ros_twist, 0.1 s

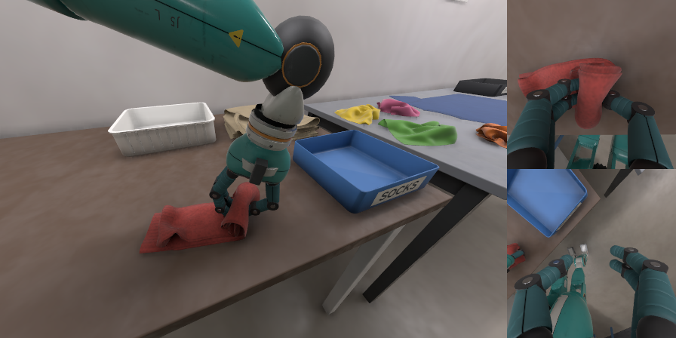R 415 -316 281, 0 1 -100, -20 -98 -1, 55, tips 0 -37 145, 12 35 147, -12 35 147. L 397 65 22, -2 29 -96, 5 -96 -29, 11, tips 0 12 140, 12 -16 143, -12 -16 143. Base. Head 8 35. Camera 195 12 258, 81 11 -57, 14 -99 0

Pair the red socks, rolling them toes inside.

right_twist: {linear: {x: 0.000, y: 0.000, z: 0.000}, angular: {x: 0.00, y: 0.00, z: 0.00}}
right_gripper: {position: 0.055}
right_thumb: {thumb_x: 0.000, thumb_y: 0.000, thumb_z: 0.000}
right_index: {index_x: 0.000, index_y: 0.000, index_z: 0.000}
right_middle: {middle_x: 0.000, middle_y: 0.000, middle_z: 0.000}
left_twist: {linear: {x: 0.006, y: 0.008, z: -0.002}, angular: {x: 0.12, y: 0.02, z: 0.00}}
left_gripper: {position: 0.000}
left_thumb: {thumb_x: 0.000, thumb_y: -0.025, thumb_z: 0.001}
left_index: {index_x: 0.000, index_y: 0.015, index_z: -0.001}
left_middle: {middle_x: 0.000, middle_y: 0.019, middle_z: -0.002}
cmd_vel: {linear: {x: 0.000, y: 0.000}, angular: {z: 0.00}}
head: {pan: 0.00, tilt: 0.00}
